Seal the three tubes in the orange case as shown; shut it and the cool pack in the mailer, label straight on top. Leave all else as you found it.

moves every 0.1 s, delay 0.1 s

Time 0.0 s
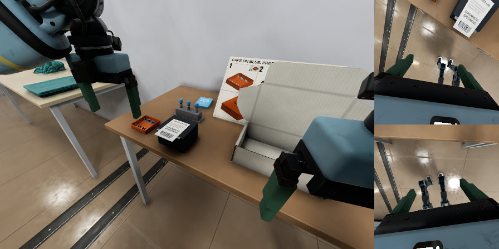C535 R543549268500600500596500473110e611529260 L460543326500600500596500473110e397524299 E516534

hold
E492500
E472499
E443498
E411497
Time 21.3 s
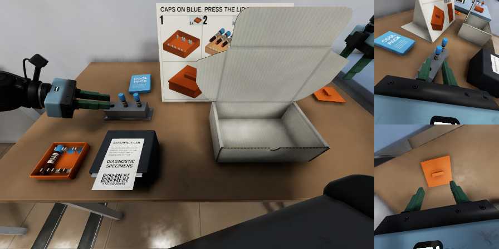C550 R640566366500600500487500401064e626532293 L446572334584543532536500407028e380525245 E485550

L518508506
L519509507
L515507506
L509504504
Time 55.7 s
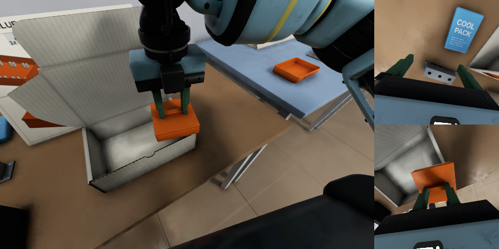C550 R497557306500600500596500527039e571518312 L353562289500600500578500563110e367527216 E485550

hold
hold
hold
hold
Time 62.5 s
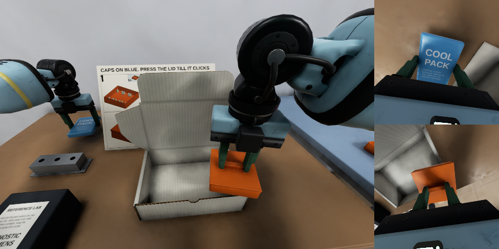C535 R529562300500600500599500483039e599523274 L401579363500600500597500523084e388534288 E510535

L493478466
L492482466
L494487474
L497492484
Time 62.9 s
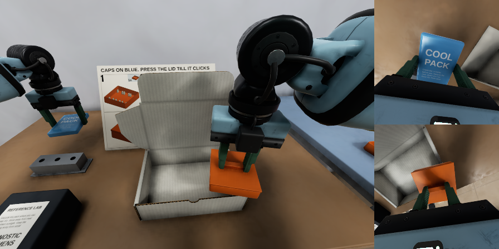C535 R529562300500600500599500483039e599524274 L398571350500600500597500523084e377533277 E510535

L499496493
hold
hold
B499500501
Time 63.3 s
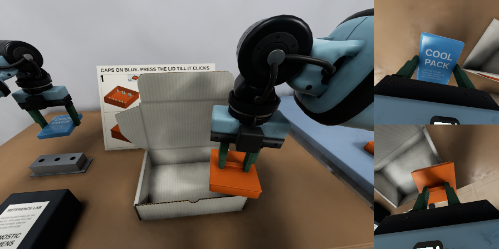C535 R529562300500600500599500483039e599524274 L397570348500600500597500523084e376533276 E510535

B495496507
B486489518
B477480530
B469474540
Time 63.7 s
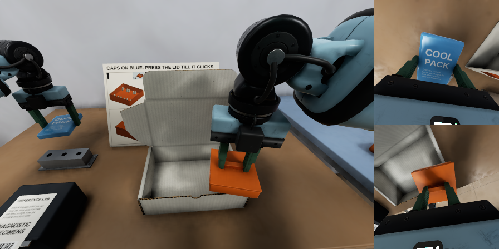C535 R529562300500600499599500483039e600523273 L398571348500600499597500523084e377532276 E510535

B465469546
L500499499 B463468548
B464468548
B468472543
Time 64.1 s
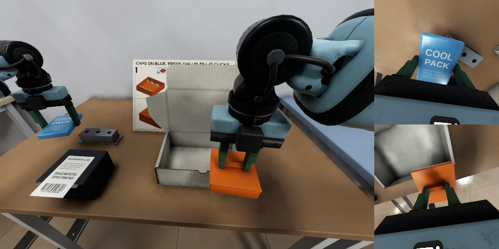C535 R529562300500600500599500483039e600524275 L397570348500600500597500523084e376533281 E510535

B474477535
B482485524
B492493512
hold
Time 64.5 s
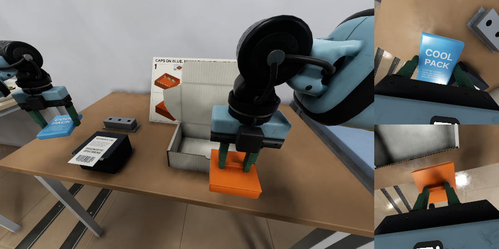C535 R529562300500600500599500483039e599524275 L397570348500600500597500523084e376533277 E510535

hold
hold
hold
hold
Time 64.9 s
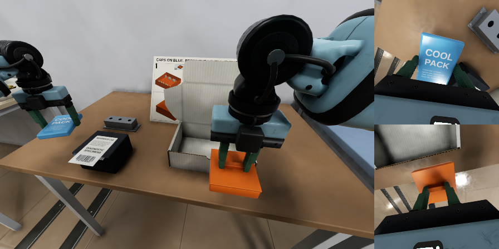C535 R529562300500600500599500483039e599524274 L397570348500600500597500523084e376533276 E510535

hold
R503500511
R506501523
R509502537
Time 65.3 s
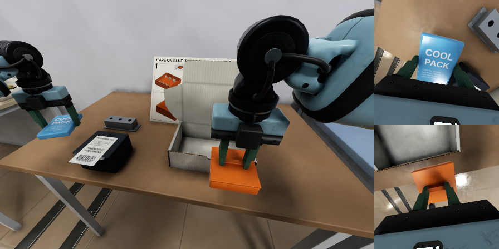C535 R530562307500600500599500483039e599524275 L397570348500600500597500523084e376533276 E510535

R511502548
R513503549
R512503545
R510502536
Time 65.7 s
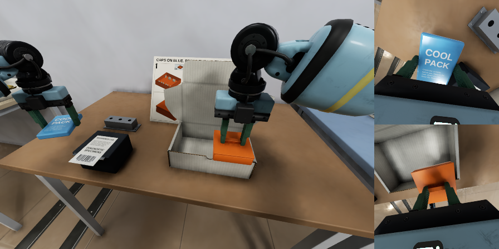C535 R536563327500600499599500483039e593527278 L397570348500600500597500523084e376533276 E510535

R507502527
R505501519501499500500
R503500511
R502500505
